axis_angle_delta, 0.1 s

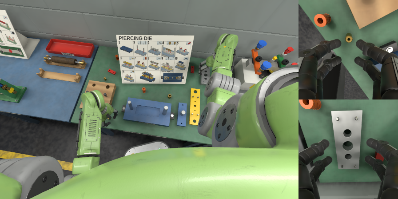R 504 -502 54, 0 0 -100, 38 92 0, 66, tips 18 -41 147, 18 41 147, -18 41 147, -18 -41 147. L 347 156 53, 0 0 -100, 61 -79 -1, 26, tips 19 21 147, 18 -21 146, -18 -21 146, -18 21 146. Base. Head -13 67. Camera 89 -15 826, 38 -9 -92, -23 -97 0

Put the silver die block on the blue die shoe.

right position: 0.0 -0.1 -0.7; gripper: 6.6; thumb: 0.0 0.0 0.0; index: 0.0 0.0 0.0; middle: 0.0 0.0 0.0; ring: 0.0 0.0 0.0
left position: 0.0 0.0 0.0; rotation: 0.37 -0.33 0.87 0.1; gripper: 2.6; thumb: 0.0 0.0 -0.1; index: 0.0 0.0 0.0; middle: 0.0 -0.1 0.0; ring: 0.0 0.0 0.0
base: 0.0 0.0 0.0
head: 0.0 -0.1
